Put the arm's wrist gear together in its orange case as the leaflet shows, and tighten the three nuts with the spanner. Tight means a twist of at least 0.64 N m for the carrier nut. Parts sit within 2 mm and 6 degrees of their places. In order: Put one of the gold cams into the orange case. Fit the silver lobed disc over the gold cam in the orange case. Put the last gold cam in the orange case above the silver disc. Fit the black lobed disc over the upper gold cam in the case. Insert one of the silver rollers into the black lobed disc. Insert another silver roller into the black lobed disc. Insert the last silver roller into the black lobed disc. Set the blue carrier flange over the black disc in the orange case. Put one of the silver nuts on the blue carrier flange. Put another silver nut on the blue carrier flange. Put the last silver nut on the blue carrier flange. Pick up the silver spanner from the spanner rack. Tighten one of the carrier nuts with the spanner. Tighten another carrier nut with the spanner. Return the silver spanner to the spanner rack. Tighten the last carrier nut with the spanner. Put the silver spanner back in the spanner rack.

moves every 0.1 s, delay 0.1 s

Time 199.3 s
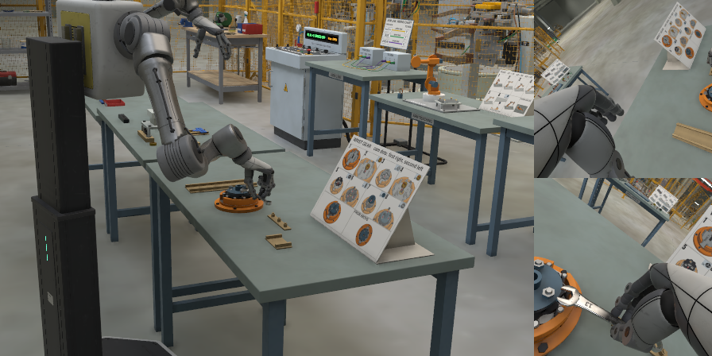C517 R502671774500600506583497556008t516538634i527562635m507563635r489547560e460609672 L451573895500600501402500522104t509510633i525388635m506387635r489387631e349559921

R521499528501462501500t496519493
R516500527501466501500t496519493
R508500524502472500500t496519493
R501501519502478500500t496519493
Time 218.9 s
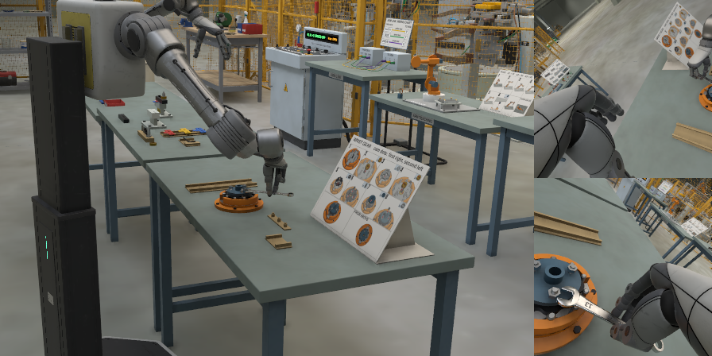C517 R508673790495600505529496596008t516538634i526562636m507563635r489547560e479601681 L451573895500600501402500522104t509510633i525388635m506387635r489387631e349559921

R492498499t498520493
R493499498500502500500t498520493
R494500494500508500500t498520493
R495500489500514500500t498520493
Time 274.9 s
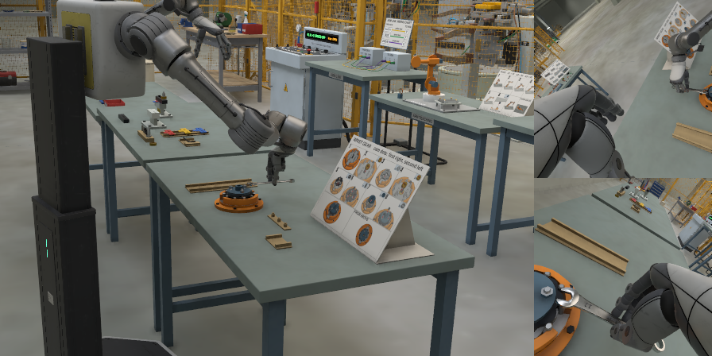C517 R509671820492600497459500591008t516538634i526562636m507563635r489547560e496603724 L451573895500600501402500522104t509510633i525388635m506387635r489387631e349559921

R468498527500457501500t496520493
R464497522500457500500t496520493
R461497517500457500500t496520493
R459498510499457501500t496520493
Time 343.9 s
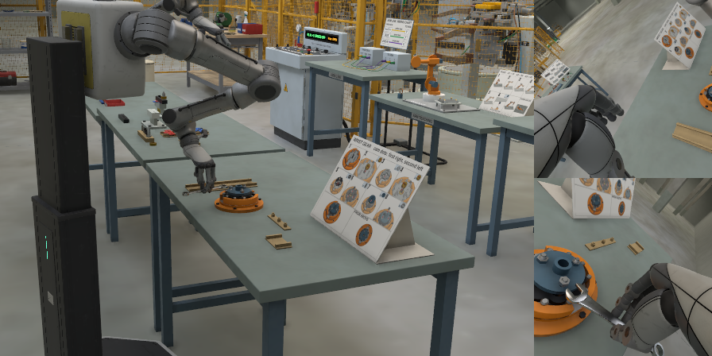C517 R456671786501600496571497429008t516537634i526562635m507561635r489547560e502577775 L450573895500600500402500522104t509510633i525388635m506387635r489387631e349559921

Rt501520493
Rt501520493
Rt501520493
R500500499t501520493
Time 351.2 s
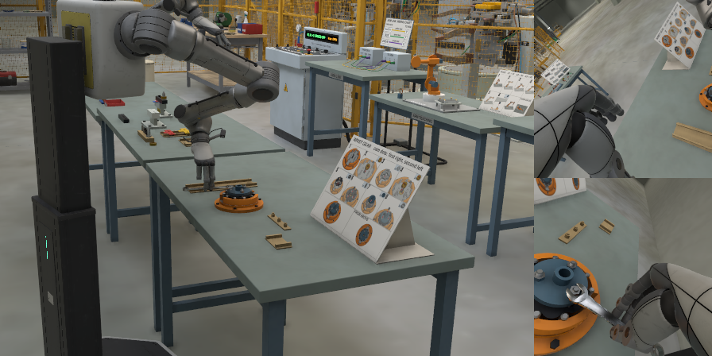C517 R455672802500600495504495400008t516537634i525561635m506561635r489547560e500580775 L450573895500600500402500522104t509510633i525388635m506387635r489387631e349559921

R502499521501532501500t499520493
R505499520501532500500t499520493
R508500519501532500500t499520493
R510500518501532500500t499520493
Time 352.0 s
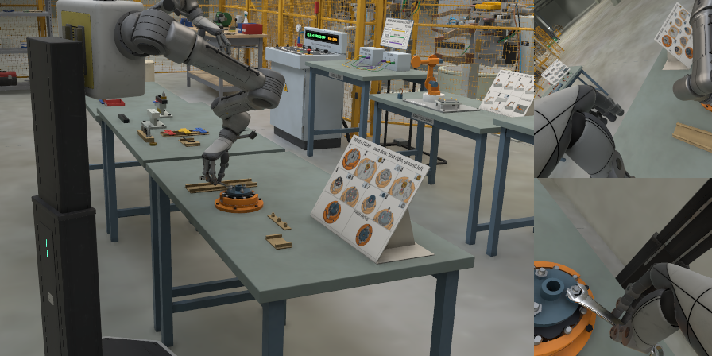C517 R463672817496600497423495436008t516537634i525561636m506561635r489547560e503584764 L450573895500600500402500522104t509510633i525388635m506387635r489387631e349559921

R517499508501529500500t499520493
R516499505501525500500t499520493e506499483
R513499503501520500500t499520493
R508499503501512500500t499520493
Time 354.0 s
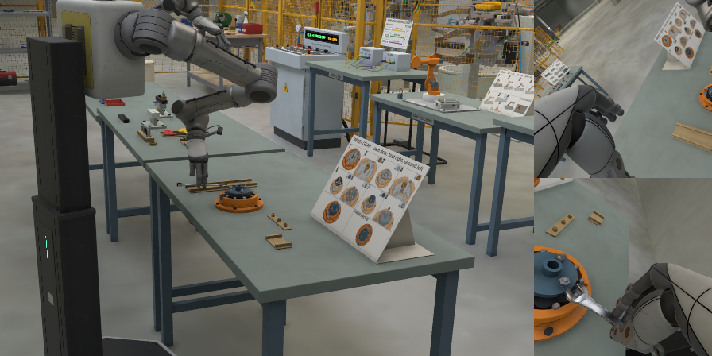C517 R450670797500600496528496404008t516537634i525561636m506561635r489547560e499580777 L450573895500600500402500522104t509510633i525388635m506387635r489387631e349558921

R509502468500464499500t498520493
R513502474500469500500t498520493
R515503481499475500500t498520493
R513503489499483499500t498520493
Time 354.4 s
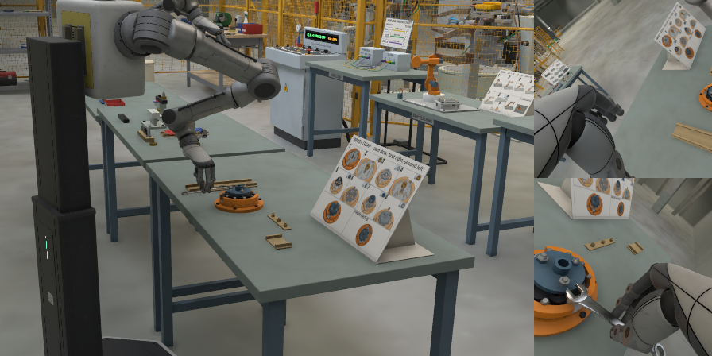C517 R455671787502600496568496427008t516537634i525561636m506561635r489547560e501577777 L450573895500600500402500522104t509510633i525388635m506387635r489387631e349559921

Rt498520493
R501500497500498500500t498520493
R499499498500500500500t498520493
Rt498520493
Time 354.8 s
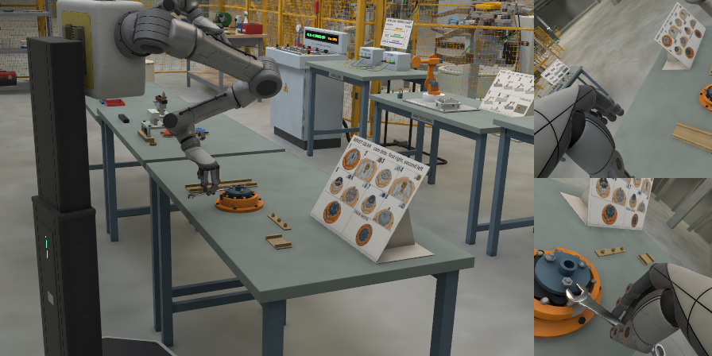C517 R457672785503600496573495432008t516537634i525561636m506561635r489547560e501576777 L450573895500600500402500522104t509510633i525388635m506387635r489387631e349559921

R499500499501500500500t498520493
R499500499502499500500t498520493
R500500499502499499500t498520493
R502500500t498520493
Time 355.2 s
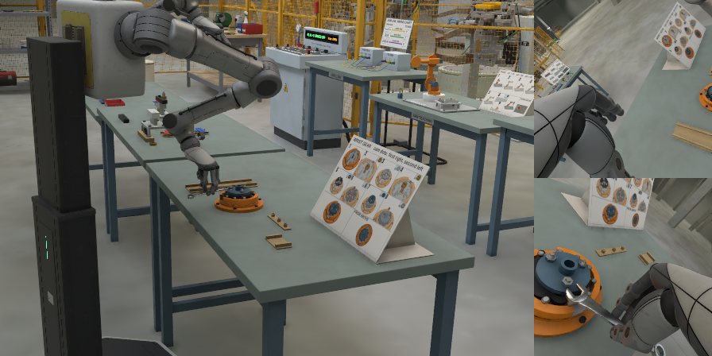C517 R457672786503600498574496433008t516537634i525561636m506561635r489547560e501576777 L450573895500600500402500522104t509510633i525388635m506387635r489387631e349559921

R504500501t498520493
R506499502t498520493
R507499503t498520493
R507499503t498520493
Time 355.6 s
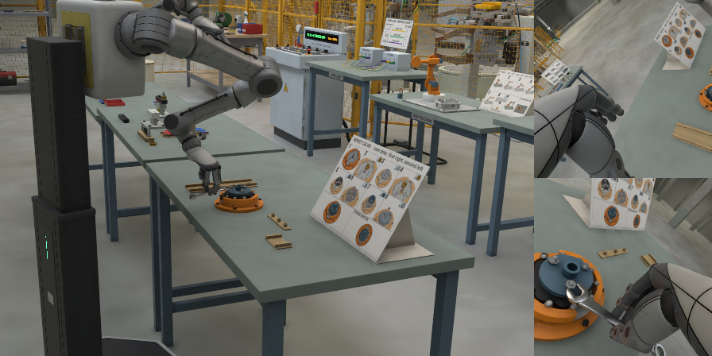C517 R459672787503600498574496433008t516537634i525561635m506560635r489547560e501575777 L450573895500600500402500522104t509510633i525388635m506387635r489387631e349559921

R505499505501504500500t498520493
R501499508501510500500t498521493
R498500510501515499500t498521492
R495499513500520499500t498521492
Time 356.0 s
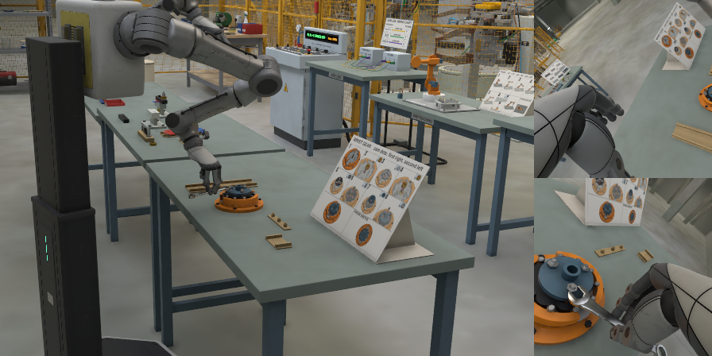C517 R458672789503600498562497422008t516536634i525561635m506560635r489547560e501576776 L450573895500600500402500522104t509510633i525388635m506387635r489387631e349559921

R494499517500525500500t498521492
R495499519501528500500t498521493
R497499519501529499500t498521493
R499500520500530499500t498521493
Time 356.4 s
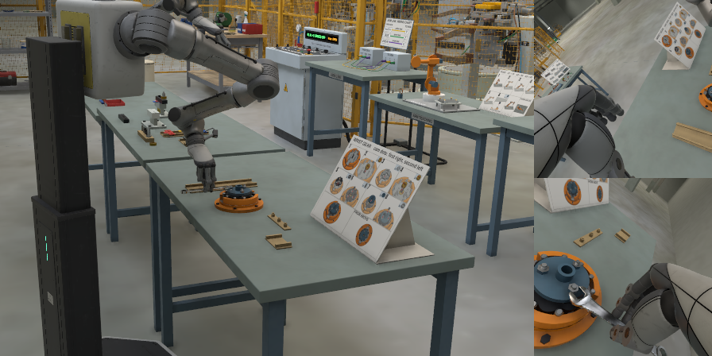C517 R455672796502600497531497405008t516536634i525561635m506560635r489547560e500579776 L450573895500600500402500522104t509510633i525388635m506387635r489387631e349559921

R501499521500530500500t498522493i499492497m500491496
R504499520501529500500t498522493
R506499518501529500500t498522493
R508499518500530500500t498522492
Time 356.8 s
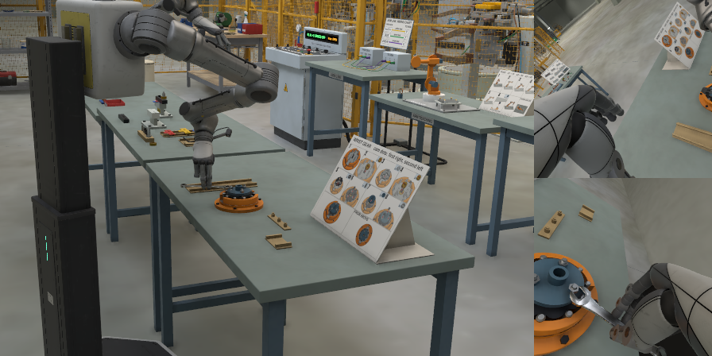C517 R454672805500600497488497401008t516536635i525561635m507560635r489547560e500581774 L450573895500600500402500522104t509510633i525388635m506387635r489387631e349559921

R510499518500530500500t498522492
R512500516500530500500t498522492
R514500514500529499500t498522492
R516499513501529499500t498522492
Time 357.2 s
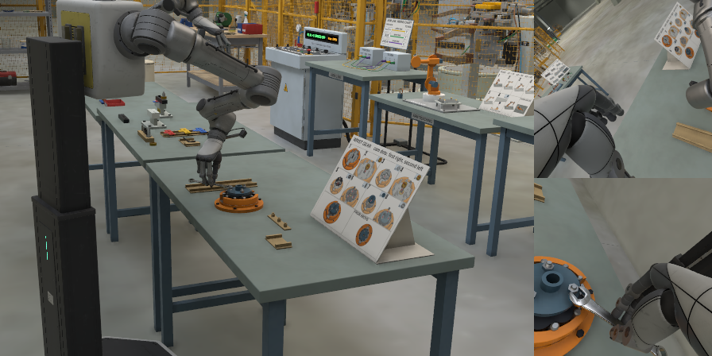C517 R458672814499600496447496415008t516536635i526561635m507560635r489547560e501582770 L450573895500600500402500522104t509510633i525388635m506387635r489387631e349559921

R517499511501530500500t498522492
R519500509500530500500t498522492
R520499507500529500500t498522492
R519500505500527500500t498522492
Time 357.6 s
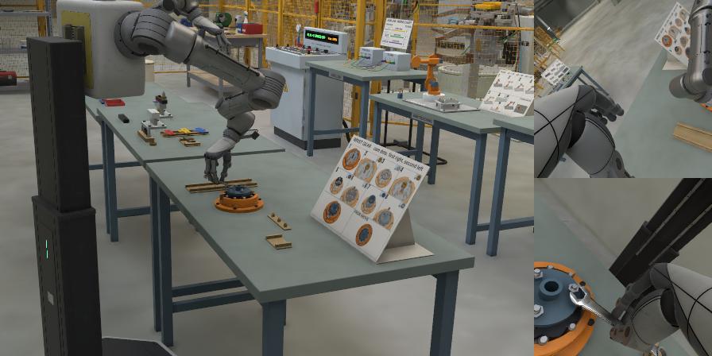C517 R465672820497600497416496446008t516536635i526561635m507560635r489547560e504584763 L450573895500600500402500522104t509510633i525388635m506387635r489387631e349558921

R516500502500523499500t498522492
R514500499500519500500t498521492e506498486
R509499499500512500500t498522492e504497493
R504499502500504500500t498522492
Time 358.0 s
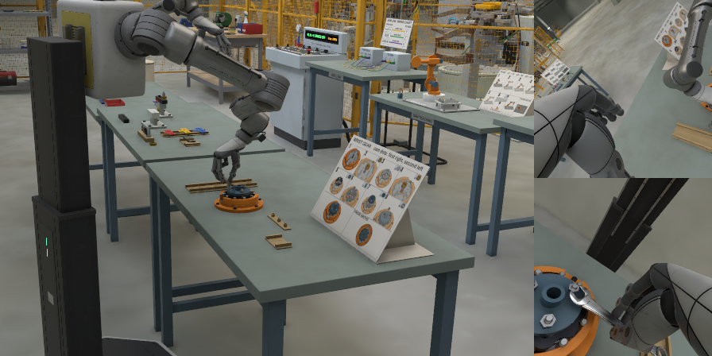C517 R470672822497600498404496471008t516536635i526561635m507560635r489547560e506583757 L450573895500600500402500522104t509510633i525388635m506387635r489387631e349559921

R499499505500499500500t498522493
R499498509t498521493
R495496509501494499500t498521492
R486493504501485500500t498521492
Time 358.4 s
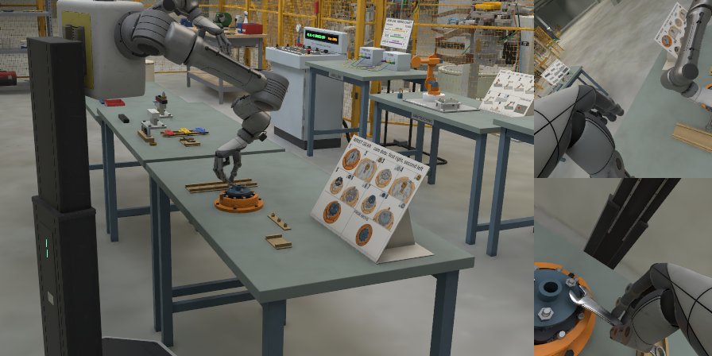C517 R470672825497600498406497467008t516536635i526561635m507560635r489547560e504584761 L451573895500600500402500522104t509510633i525388635m506387635r489387631e349559921

R477493496500474500500t498521492
R472496488500466499500t498521492
R470498480500461499500t498521492e490497525
R473498475500460500500t498521492e491496523
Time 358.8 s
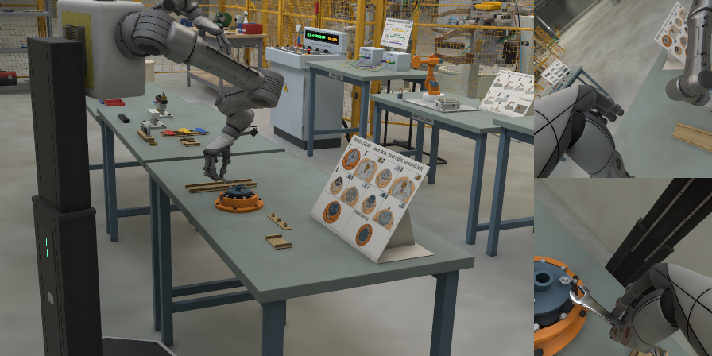C517 R459670821499600498431497428008t516537634i526561635m507561635r489547560e501583771 L450573895500600500402500522104t509510633i525388635m506387635r489387631e349559921

R477499471499459500500t498521492e491497519
R481499468499459500500t498521493e493497516
R486499466499460500500t498521493
R490500464499460499500t498521493
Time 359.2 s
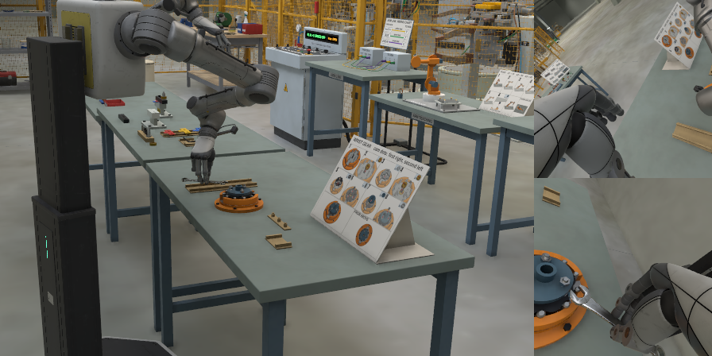C517 R451670809500600497484497401008t516536634i526561635m507561635r489547560e499581777 L450573895500600500402500522104t509510633i525388635m506387635r489387631e349559921

R495499463500460499500t498521492
R501499463500460500500t498521492
R507500464499461500500t498521492
R510501468499464499500t498521493
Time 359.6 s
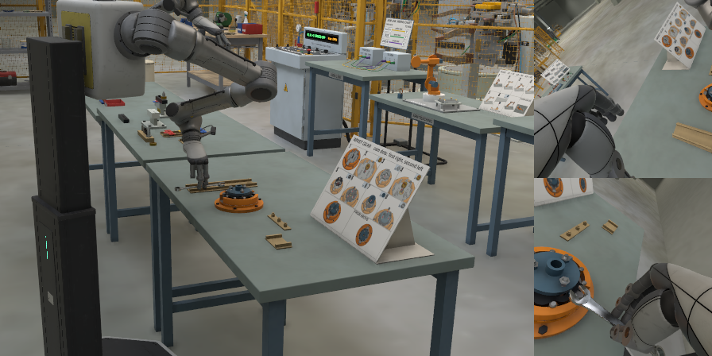C517 R451670794502600498543497410008t516537634i526561635m507561635r489547560e499579778 L450573895500600500402500522104t509510633i525388635m506387635r489387631e349559921

R513503474500469499500t498521493
R515504482500475500500t498521493
R512503488499483500500t499521493
Rt499521493
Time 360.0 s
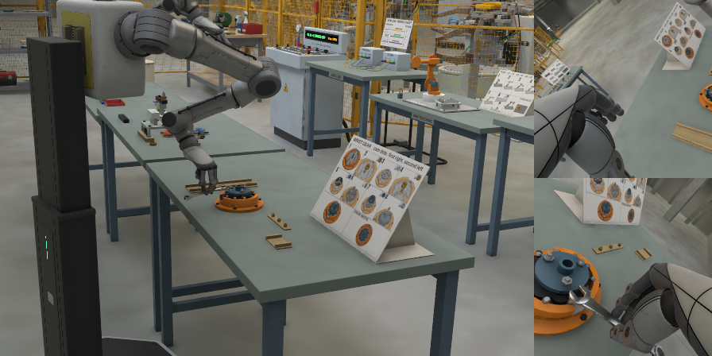C517 R457672786503600498573497432008t516537634i526561635m507561635r489547560e501576778 L450573895500600500402500522104t509510633i525388635m506387635r489387631e349559921

R501499498t499521493
Rt499521493
Rt499521493
R498498502499504501500t499521493
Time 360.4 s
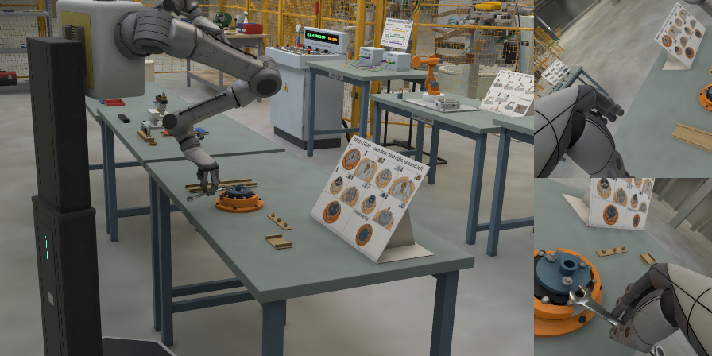C517 R457672785503600498574496433008t516537635i526561635m507561635r489547560e501576778 L450573895500600500402500522104t509510633i525388635m506387635r489387631e349559921

R495496507497511502500t499521493m499490495
R492495513496519502500t499521493
R490496518498525501500t499521493
R490498521499529500500t499521492
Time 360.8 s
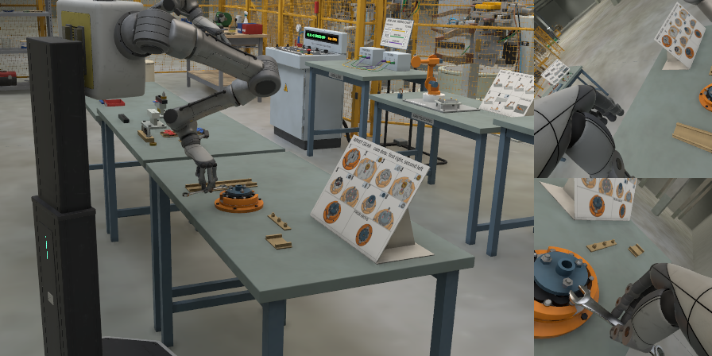C517 R454670791500600494555495416008t516537635i526561635m508561635r489547560e500576779 L450573895500600500402500522104t509510633i525388635m506387635r489387631e349559921

R492499522500531500500t499521492
R495499522500530500500t499521492
R498499519501526500500t499521493
R500501516501522501500t499521493
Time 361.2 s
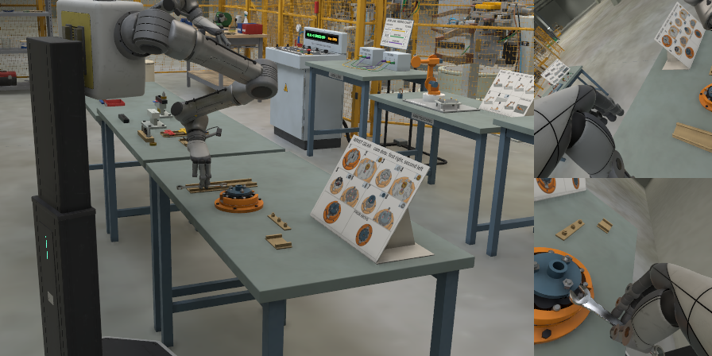C517 R451670801498600494514494401008t516537634i526561636m508561635r489547560e499578778 L450573895500600500402500522104t509510633i525388635m506387635r489387631e349559921

R504503511500517501500t499521493
R505504506500511500500t499521493
Rt499521493
Rt499521493
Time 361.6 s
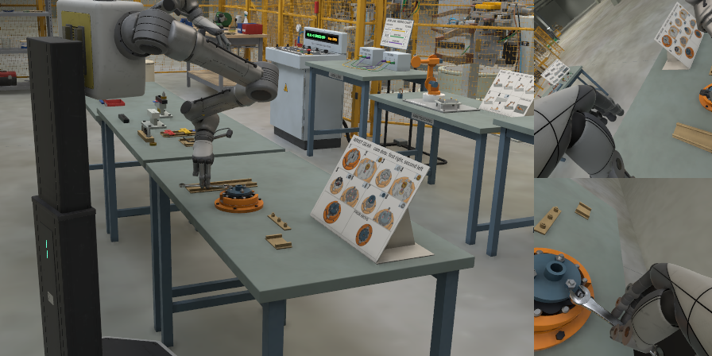C517 R453672804496600494496494400008t516537635i526561635m508561635r489547560e499580777 L450573895500600500402500522104t509510633i525388635m506387635r489387631e349559921

R499499499501500500500t499521493
Rt500521493
R501499498499499501500t500521492
R502499497497498501500t500521492
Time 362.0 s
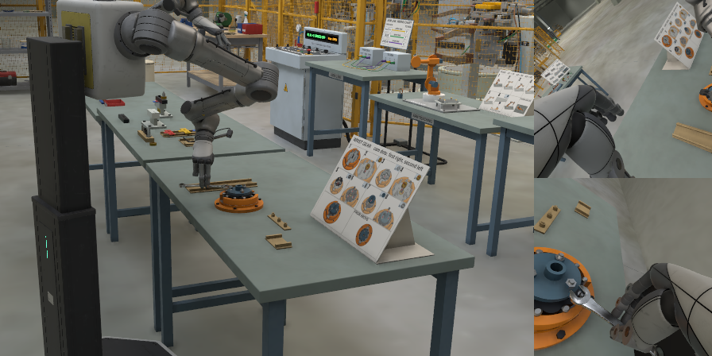C517 R453672804496600494497494400008t516537635i526561635m508561635r489547560e499580776 L450573895500600500402500522104t509510633i525388635m506387635r489387631e349559921

R504499496497498501500t500521493
R506499496t500520493
R507499496t500520493
R507499496t500521493
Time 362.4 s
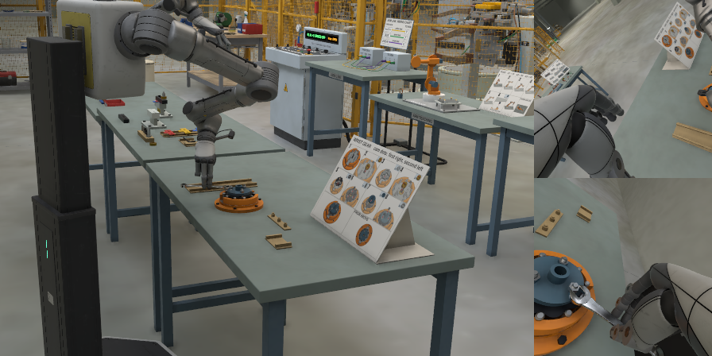C517 R455672803495599491499491400008t516537634i526561636m508561635r489547560e500579776 L450573895500600500402500522104t509510633i525388635m506387635r489387631e349559921

R505499500500504500500t500521493
R503499504500510500500t500521493
R502499509500516500500t500521493
R503499512500521500500t500521493
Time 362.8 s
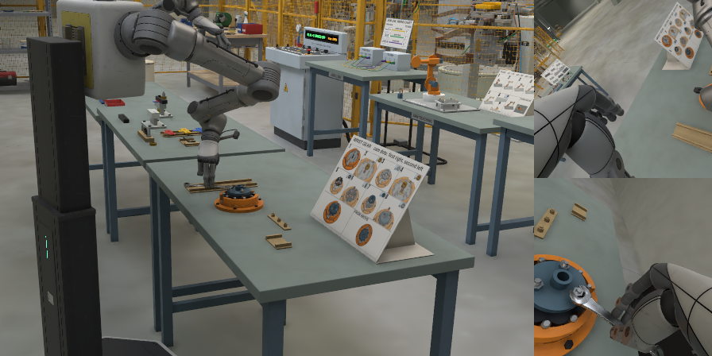C517 R457672805494599492485491402008t516537635i526561636m508561635r489547560e501579774 L450573895500600500402500522104t509510633i525388635m506387635r489387631e349559921

R505499514500525500500t500521493
R507499514501527500500t500521493
R510499514501529500500t500521493
R511499514501530500500t500521493
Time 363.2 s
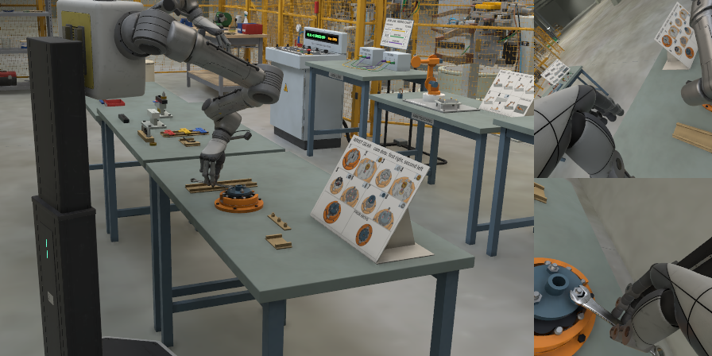C517 R459672812491599495448491415008t516537635i526561636m508561635r489547560e502581769 L450573895500600500402500522104t509510633i525388635m506387635r489387631e349559921

R513499513501530500500t500521492
R515499511501530501500t500521493e507501482
R516499509501529501500t500521493e507500481
R515499506501527500500t500521493e506501480
